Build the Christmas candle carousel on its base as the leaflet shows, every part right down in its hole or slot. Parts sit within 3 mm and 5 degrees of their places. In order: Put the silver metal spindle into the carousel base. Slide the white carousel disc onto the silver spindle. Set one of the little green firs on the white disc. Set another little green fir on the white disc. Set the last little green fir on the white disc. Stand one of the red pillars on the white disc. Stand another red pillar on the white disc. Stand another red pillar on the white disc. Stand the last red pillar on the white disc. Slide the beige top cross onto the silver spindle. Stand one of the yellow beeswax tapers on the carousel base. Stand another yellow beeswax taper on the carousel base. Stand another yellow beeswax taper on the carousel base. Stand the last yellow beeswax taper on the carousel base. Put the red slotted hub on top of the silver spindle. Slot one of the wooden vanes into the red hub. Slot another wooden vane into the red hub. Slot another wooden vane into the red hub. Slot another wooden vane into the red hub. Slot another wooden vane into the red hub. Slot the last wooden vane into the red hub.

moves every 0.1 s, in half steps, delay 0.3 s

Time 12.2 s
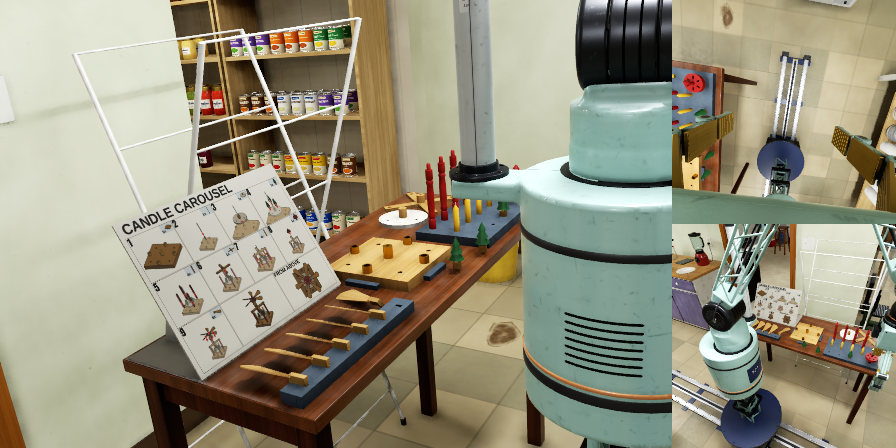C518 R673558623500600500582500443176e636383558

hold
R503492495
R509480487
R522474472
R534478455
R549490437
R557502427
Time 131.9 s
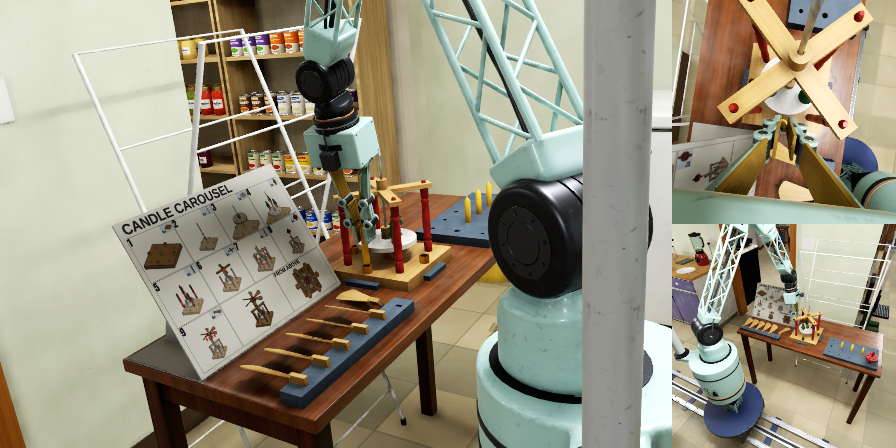C518 R499613587513598516582499443012e517430517

R500512500
R500512500
R500512500
R500508498
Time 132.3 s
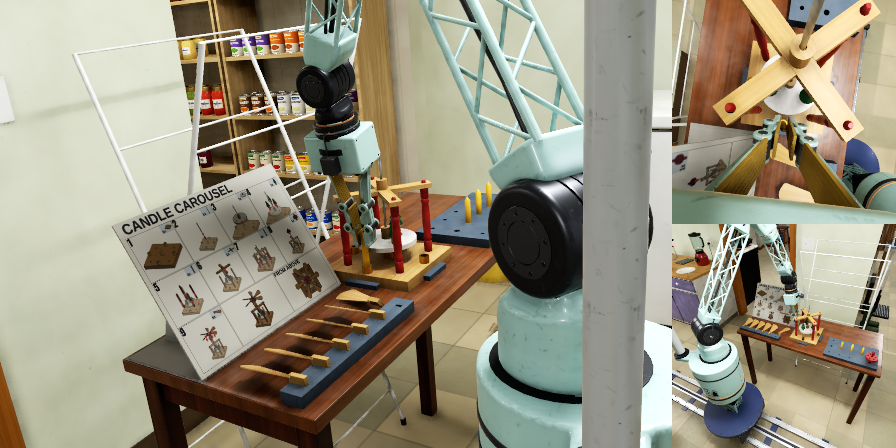C518 R498615587513598516582499443012e516432519

R500504498
hold
hold
R500500500500500500515
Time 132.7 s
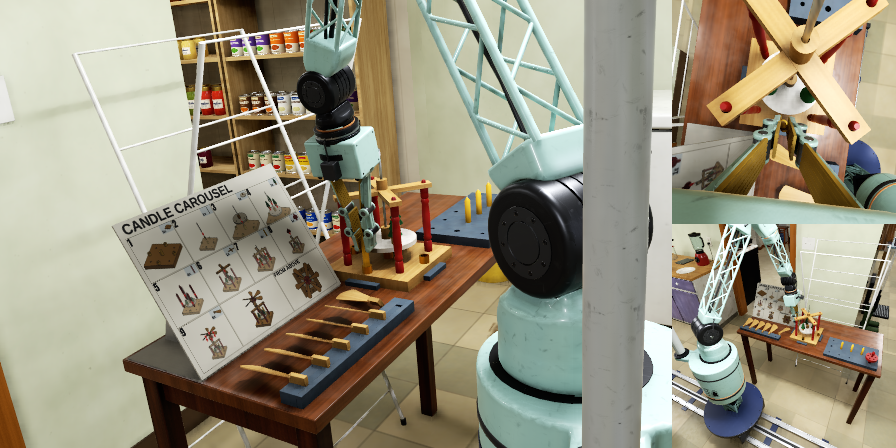C518 R498617587513598516582499443012e515432520

hold
hold
hold
hold
hold
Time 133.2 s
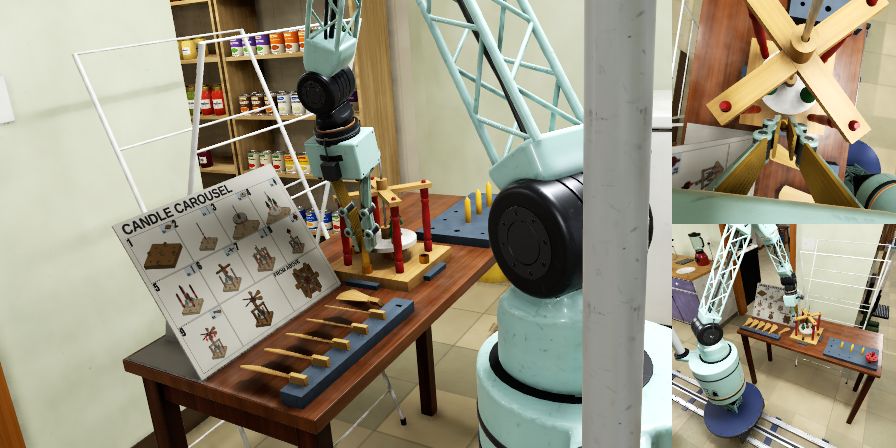C518 R498617587513598516582499443017e515432520

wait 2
R500484498
R497464495
R492440492498494500500
R489424490496486499500
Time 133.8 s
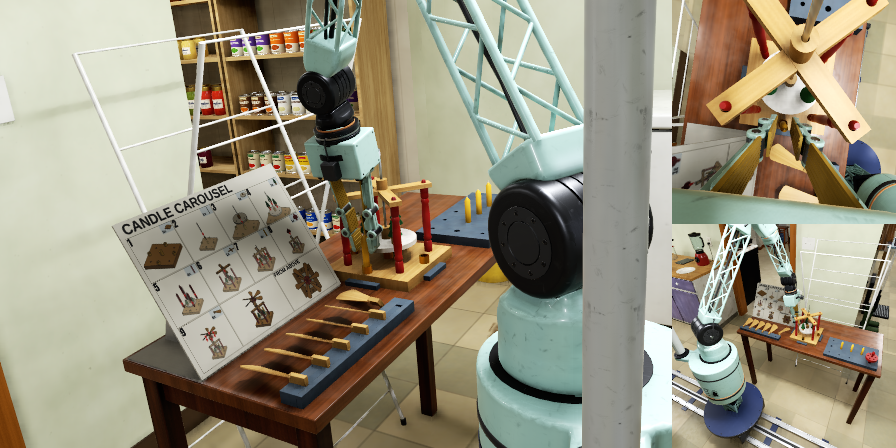C518 R498617587513598516582499443028e515432520

R494408491492480500500
R499400494490478500500
R515408501490478500500
R529416508489476498500
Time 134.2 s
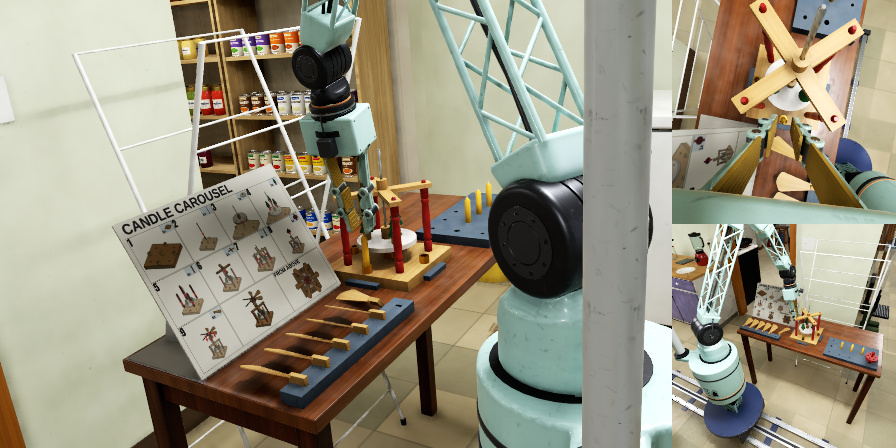C518 R497600585511598516587498451028e521424507

R553430514489474498500
R569440521489474498500
R585452527487472499500
R593464535487470497500
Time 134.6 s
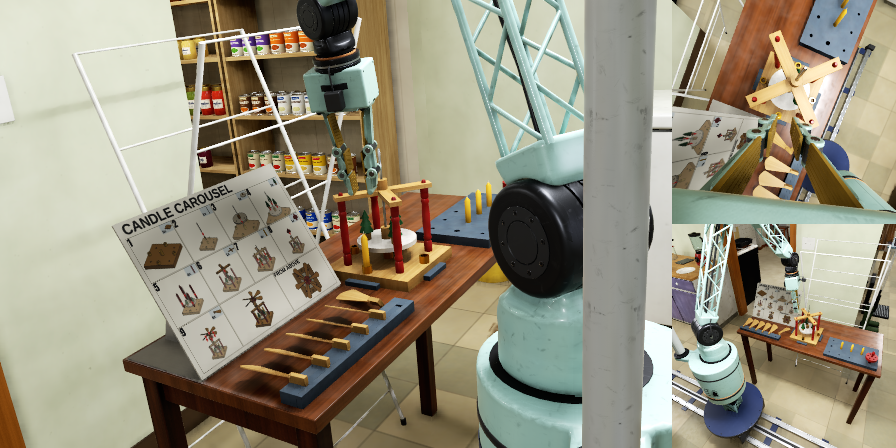C518 R503582586509599511595495468028e531418497

R597478545487468497500
R596488549489468496500
R594498556489468496500
R589506563489466496500
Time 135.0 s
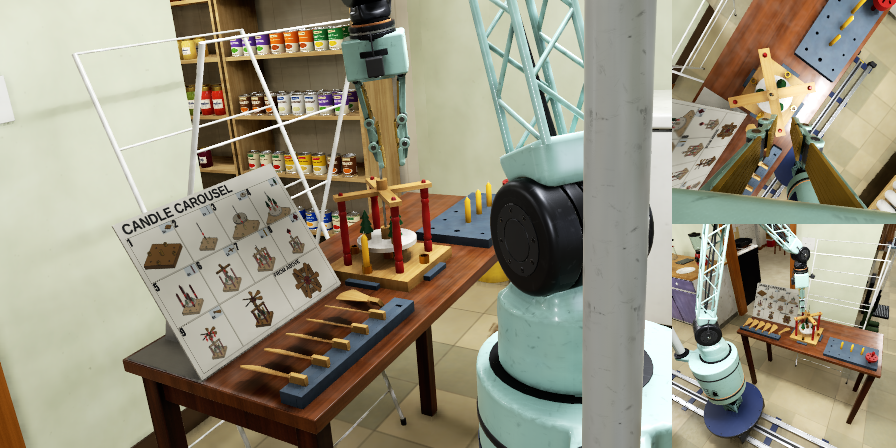C518 R519573591506600505599494487028e538417497

R583516571488466495500
R580522576490468494500
R574528579490468494500
R570532580491468496500
